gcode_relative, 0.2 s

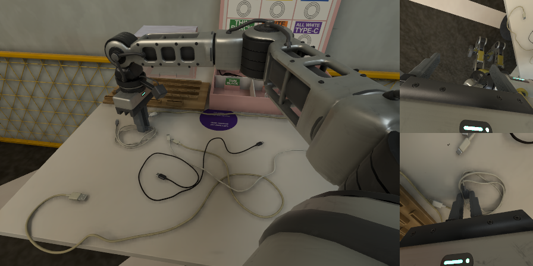R 532 -199 13, -1 1 -100, -55 84 1, 14. L 233 330 411, 0 0 -100, 0 -100 0, 110. Base. Head -40 42. Camera 104 -54 363, 57 -48 -67, -64 -77 0

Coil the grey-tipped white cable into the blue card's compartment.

T1 G91 G1 X0.0 Y0.0 Z0.0 A0.0 B0.0 C0.0 S1.1
